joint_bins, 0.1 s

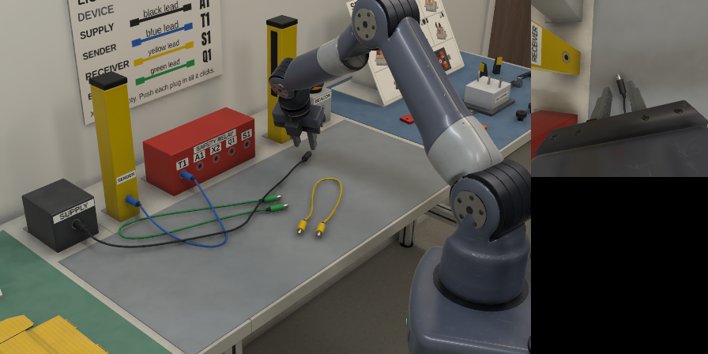R joints 39 54 67 -31 50 79, 473 -444 850, -8 -44 -89, -99 17 0, 31. Torso joints 455. Base. Camera 147 1142 1660, 23 -84 -49, -97 -25 -1

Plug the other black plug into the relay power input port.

128 128 128 128 127 128 71 128 128 128 128
